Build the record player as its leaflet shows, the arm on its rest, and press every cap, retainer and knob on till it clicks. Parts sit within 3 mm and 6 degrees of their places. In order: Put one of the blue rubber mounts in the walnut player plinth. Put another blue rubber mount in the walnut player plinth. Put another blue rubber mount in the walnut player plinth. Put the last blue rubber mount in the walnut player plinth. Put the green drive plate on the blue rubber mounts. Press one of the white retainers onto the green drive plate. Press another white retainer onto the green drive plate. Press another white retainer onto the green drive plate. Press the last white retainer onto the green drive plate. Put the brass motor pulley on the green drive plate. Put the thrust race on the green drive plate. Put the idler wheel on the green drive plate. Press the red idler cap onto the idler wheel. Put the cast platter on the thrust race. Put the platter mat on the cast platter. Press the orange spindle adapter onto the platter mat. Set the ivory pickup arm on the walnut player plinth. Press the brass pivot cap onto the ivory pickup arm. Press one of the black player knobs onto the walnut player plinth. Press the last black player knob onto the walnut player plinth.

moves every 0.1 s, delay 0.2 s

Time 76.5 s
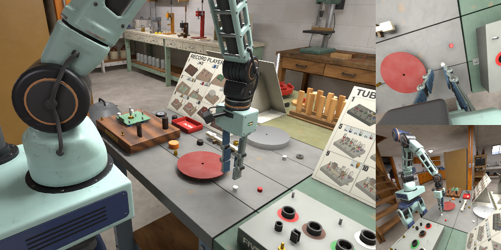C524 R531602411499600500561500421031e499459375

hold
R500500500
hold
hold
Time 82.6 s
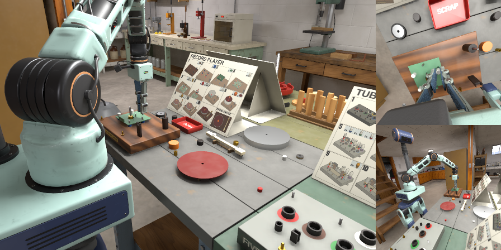C524 R454593510500600500561500421013e462483432

R500511500
R500510500
hold
hold
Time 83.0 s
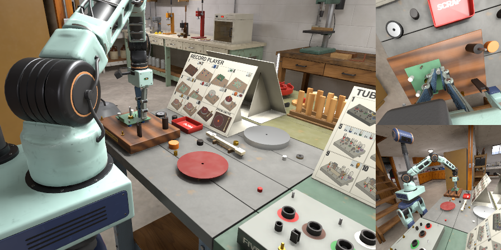C524 R454598510500600500561500421013e462486434

R501505500
R501503500
R501501500
R501499500
hold
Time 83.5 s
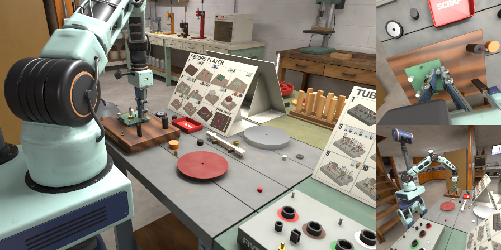C524 R454599510500600500561500421012e462486434

hold
R501499500500500500515
hold
hold
R499499500
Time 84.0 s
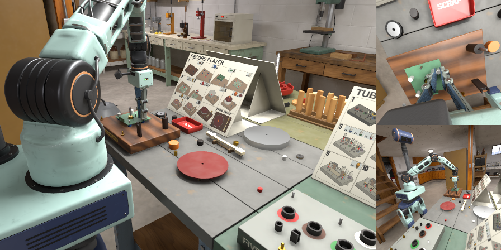C524 R454598510500600500561500421013e462486434

hold
hold
R500497499
R500491500
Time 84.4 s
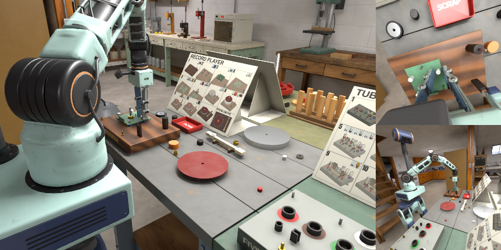C524 R454598510500600500561500421028e462486434

R504480498
R510469495
R521467490
R534474484e519482481
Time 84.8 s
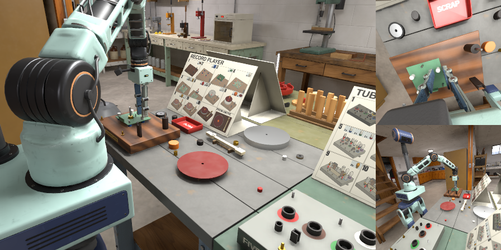C524 R454594510500600500561500421028e462483432

R543483480
R547490478
R547495478
R547499478
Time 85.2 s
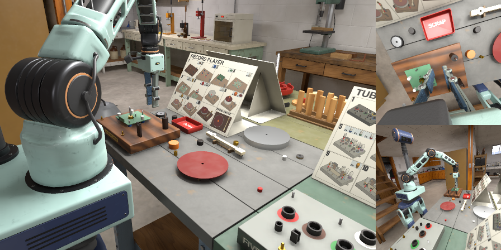C524 R465583505500600501561500421028e470475424

R547502478
R548504477
R547505478
R547506478
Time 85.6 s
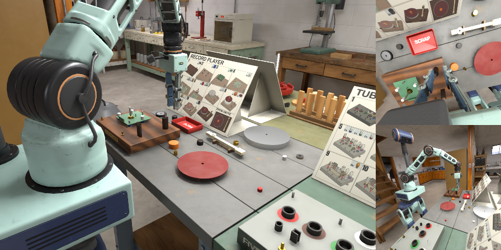C524 R486581495500600500561500421028e479471417

R547508478500500500503
R547509477500500500503
R547509478500500499503e523507488
R547509478
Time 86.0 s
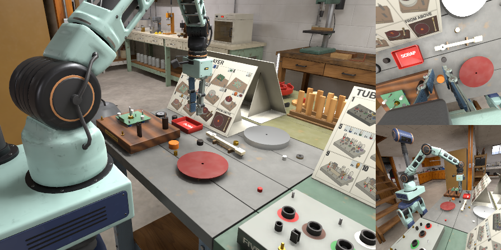C524 R507583486500600500561500421028e488472411

R547510478
R546511479
R547512478
R547513477
